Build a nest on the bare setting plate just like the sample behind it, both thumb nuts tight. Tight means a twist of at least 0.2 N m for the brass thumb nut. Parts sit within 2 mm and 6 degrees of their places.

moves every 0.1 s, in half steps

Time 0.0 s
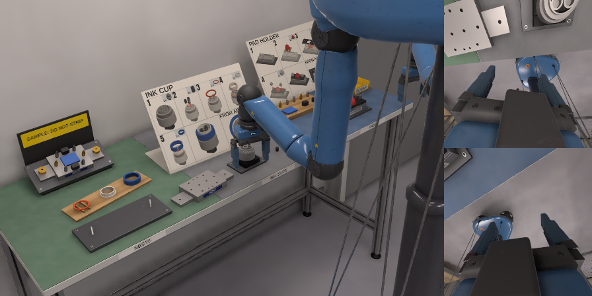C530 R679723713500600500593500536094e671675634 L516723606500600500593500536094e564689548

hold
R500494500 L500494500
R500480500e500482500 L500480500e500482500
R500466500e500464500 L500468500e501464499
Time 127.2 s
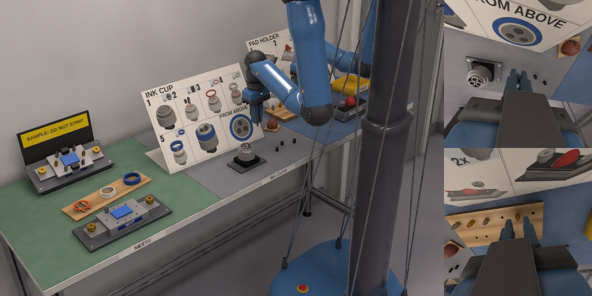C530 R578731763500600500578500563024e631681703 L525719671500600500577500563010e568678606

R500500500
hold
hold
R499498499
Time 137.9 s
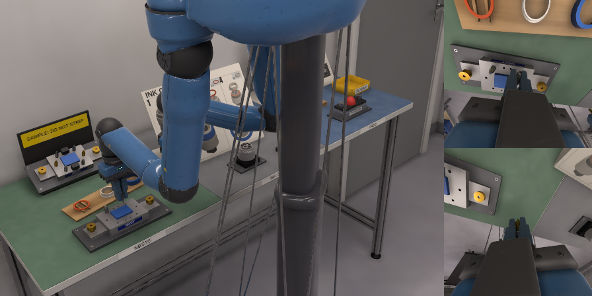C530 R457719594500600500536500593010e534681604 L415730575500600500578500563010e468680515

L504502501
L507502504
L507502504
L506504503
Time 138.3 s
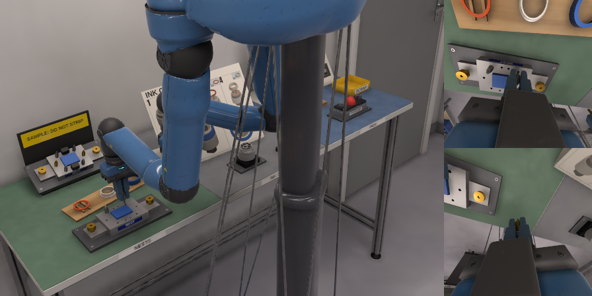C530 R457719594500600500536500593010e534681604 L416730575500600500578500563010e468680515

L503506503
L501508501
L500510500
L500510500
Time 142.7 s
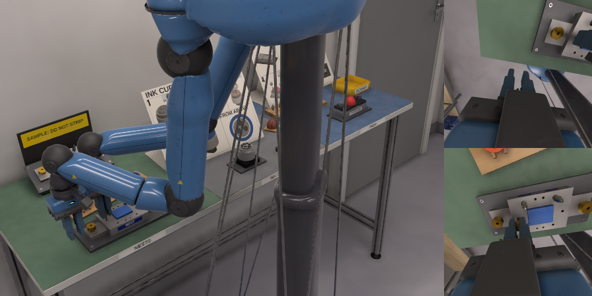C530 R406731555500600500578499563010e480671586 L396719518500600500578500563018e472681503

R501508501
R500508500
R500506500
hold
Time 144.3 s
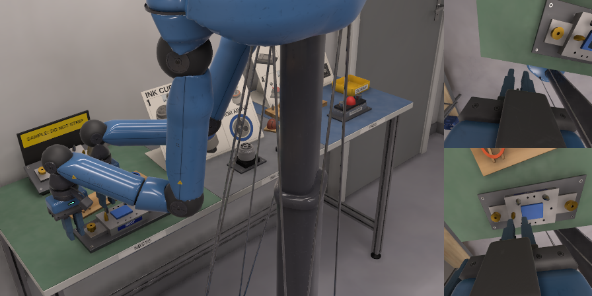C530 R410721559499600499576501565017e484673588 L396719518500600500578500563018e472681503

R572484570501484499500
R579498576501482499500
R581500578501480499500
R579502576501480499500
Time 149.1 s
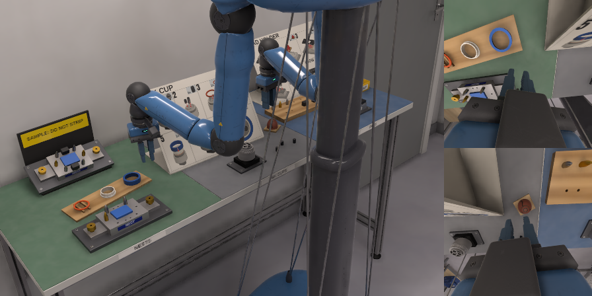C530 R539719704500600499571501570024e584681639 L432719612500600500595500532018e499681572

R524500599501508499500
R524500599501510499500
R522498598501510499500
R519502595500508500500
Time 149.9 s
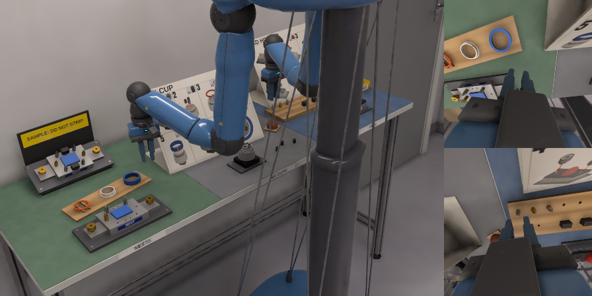C530 R546729738500600499578501563024e572680664 L432719612500600500595500532018e499681572

R500532500
R500514497
hold
hold
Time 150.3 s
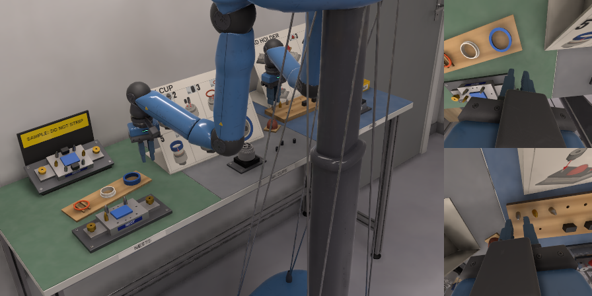C530 R546732738500600499578500563024e572681663 L432719612500600500595500532018e499681572

hold
R499514501501500501500
R500528500
R501534499
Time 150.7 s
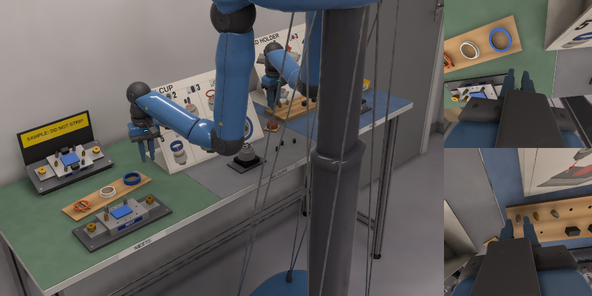C530 R546736738500600500578500563024e572681662 L432719612500600500595500532018e499681573

R500530500
R500520500
R500508500
R500502500
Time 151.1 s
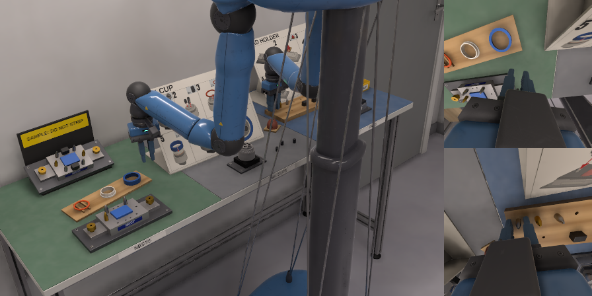C530 R546740738500600500578500563024e572681662 L432719612500600500595500532018e499681573

hold
R500500500500500500476
hold
hold
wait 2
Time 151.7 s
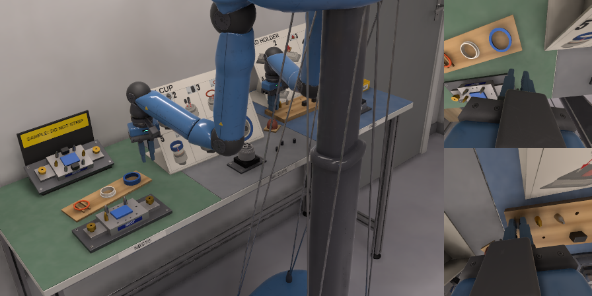C530 R546740738500600500578500563011e572681662 L432719612500600500595500532018e499681573

hold
hold
hold
R500470500
R500438497
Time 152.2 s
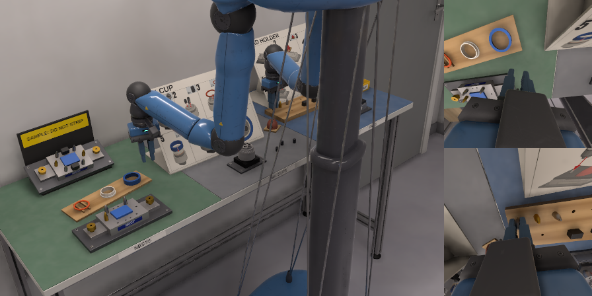C530 R546737738500600500578500563010e572681662 L432719612500600500595500532018e499681573

R500416492
R496410478
R487434445500496500500
R479466412500492500500
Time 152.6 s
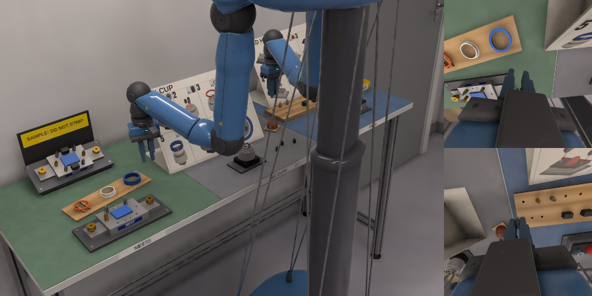C530 R544720729500600501577500564010e573681659 L432719612500600500595500532018e499681573

R479488395499490499500
R477498391497490500500
R477502391499490501500
R476502392499490501500
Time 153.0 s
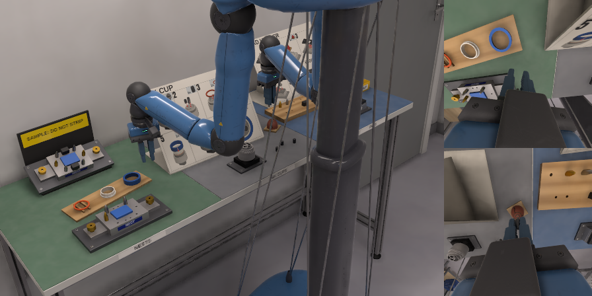C530 R539719705500600501572499570010e581681643 L432719612500600500595500532018e498681572

R476502392499490501500
R477502394497490500500
R479500403497492500500
R481500422499494501500
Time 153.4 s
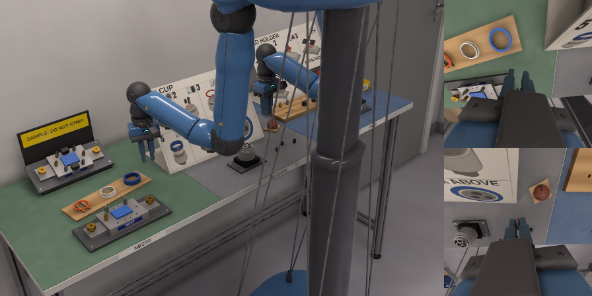C530 R535718684500600501567499574010e594679635 L432719612500600500595500532018e498681573

R490502457499496501500
R496502486
hold
hold
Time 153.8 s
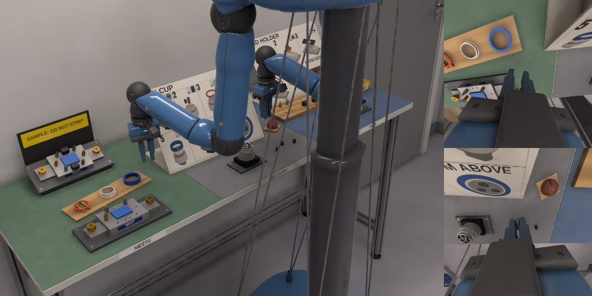C530 R534719680500600500566500575010e597678635 L432719612500600500595500532018e499681573

hold
R501500499
B500503502
B501510508
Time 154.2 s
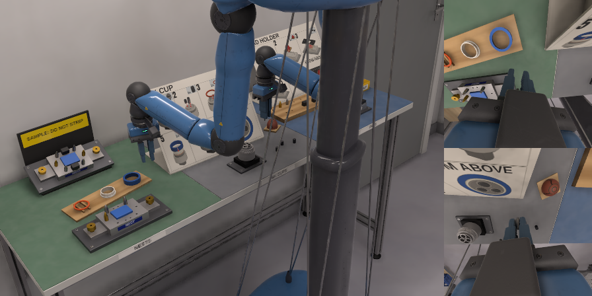C530 R533719680499600500566501576010e597678634 L432719611500600500594500533018e498681572

B502520516
B503531524
B504540531
B504547537
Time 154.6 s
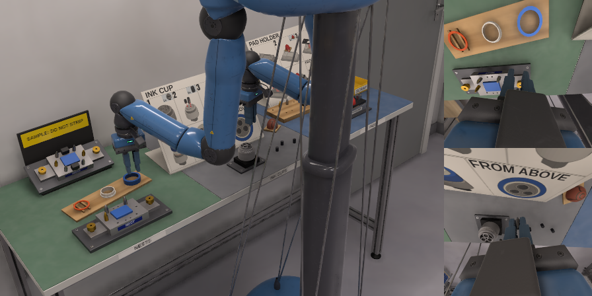C530 R516719668499600500559501581010e585678628 L420719591500600500591500541018e491681559

B504552541
B504555544
B504556545
B504554544
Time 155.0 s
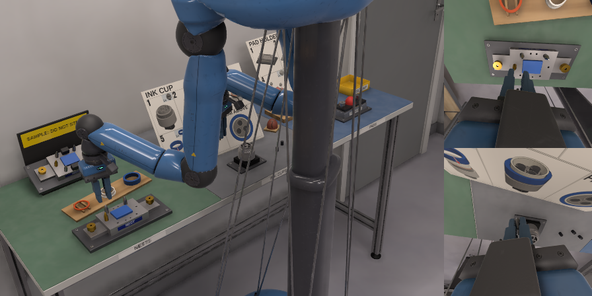C530 R489719643500600500548500588010e564678615 L405719554500600500585500553018e480681534

B504550540
B503545536
B503539531
B503530524
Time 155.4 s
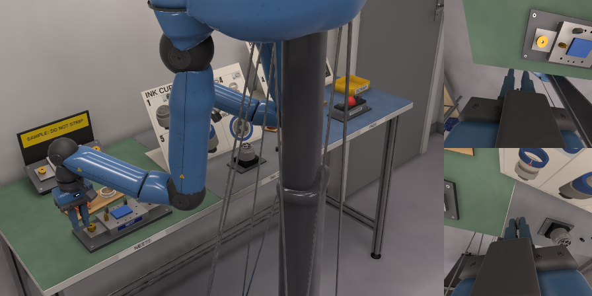C530 R472719624500600500539500592010e547678601 L397719527500600501580499560018e473681511

B502519516
B501508508
hold
hold
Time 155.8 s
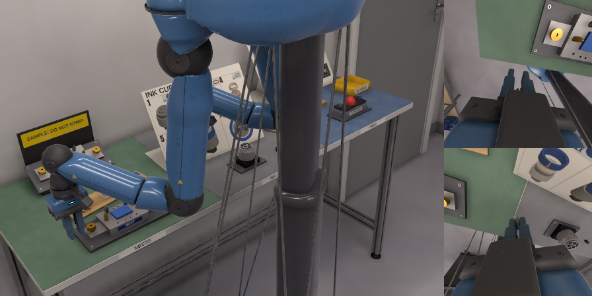C530 R468719618500600500536500593010e543678597 L396719519500600500578500563018e472681505

hold
hold
hold
hold
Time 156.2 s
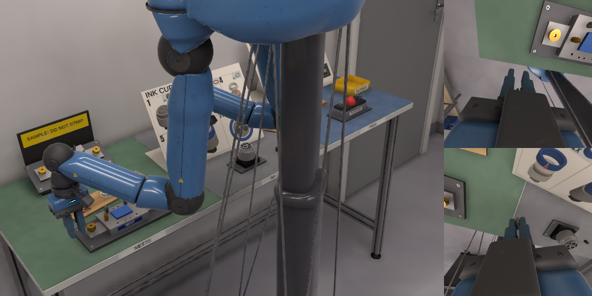C530 R468719618500600500536500593010e543678597 L396719519500600500578500563018e472681505

hold
hold
hold
R489500485500508500500
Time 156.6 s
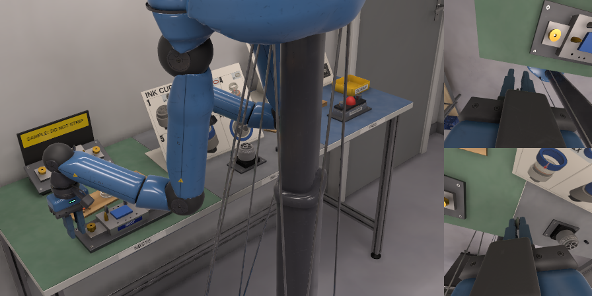C530 R468719618500600500537500593010e543678597 L396719520500600500578500563018e472681505

R476500467500514500500
R465498455500516500500
R457498446500518500500
R450500436499518501500
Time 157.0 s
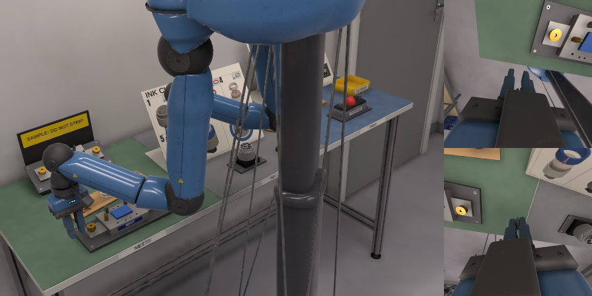C530 R460719607500600501549499587010e539680602 L396719519500600500578500563018e472681505

R444500431497516500500
R442498427497516500500
R441498425499518501500
R441500425500518500500
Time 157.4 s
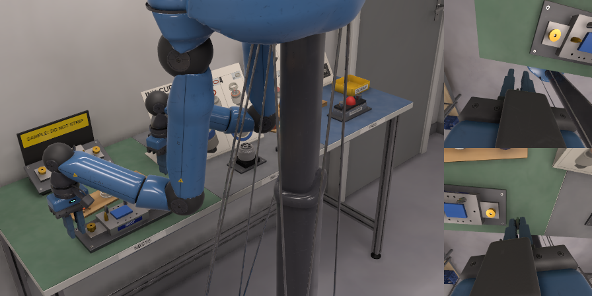C530 R447719591500600501560500580010e525682605 L396719519500600500578500563018e472681505

R441500425499518499500
R441498425497516500500
R441498425499516501500
R441498425499518501500
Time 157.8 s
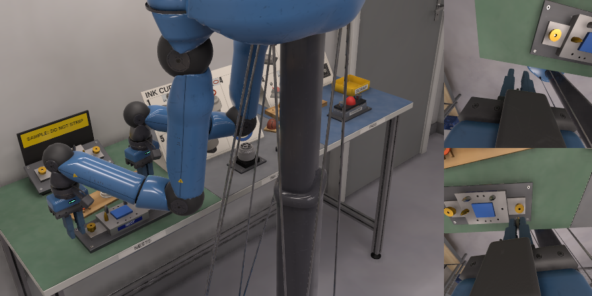C530 R434719574500600501570500572010e509681601 L396719519500600500578500563018e472681505

R441500425499518501500
R441504425499516501500
R444510428499516501500
R454520440
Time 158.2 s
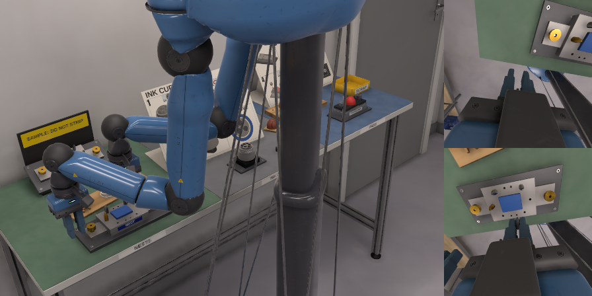C530 R422721558500600500578500562010e494678592 L396719519500600500578500563018e472681505

R466530457
R476534470
R483532480
R491524489
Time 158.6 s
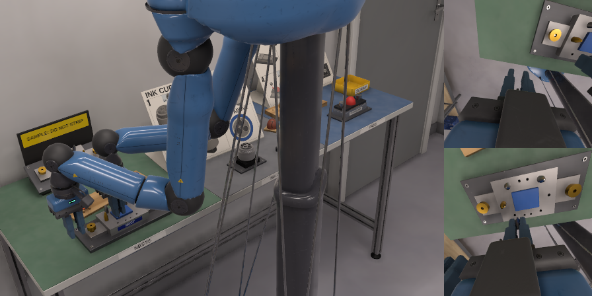C530 R417728552500600500578500562010e488675588 L396719519500600500578500563018e472681505

R497516497500500500500
R500508500
R500504500
hold
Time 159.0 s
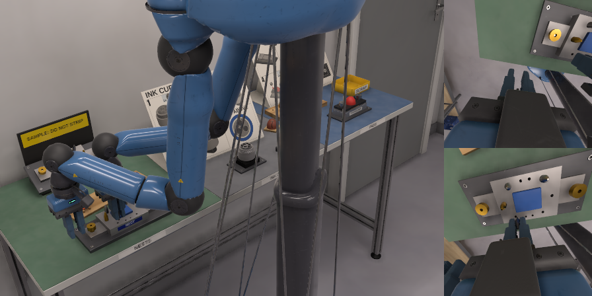C530 R417730551500600500578500562010e488675588 L396719519500600500578500563018e472681505

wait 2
R499500499
R497502497
R496502496
R496504496
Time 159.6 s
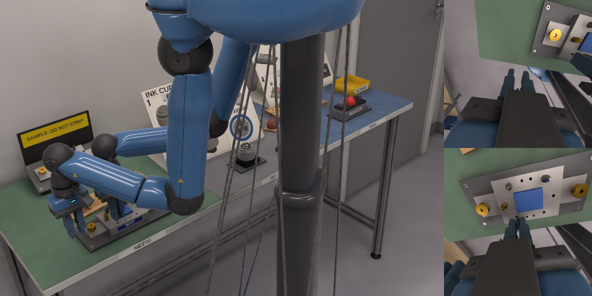C530 R416730551500600500578500562010e487674588 L396719519500600500578500563018e472681505

R497506497
R500508500
R501508501
R501508501
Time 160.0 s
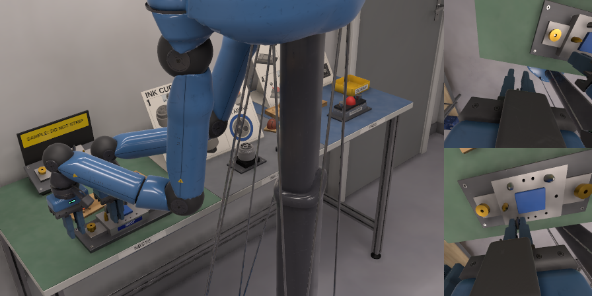C530 R416732551500600500578500562010e487674587 L396719519500600500578500563018e472681505

R500506500
hold
hold
hold
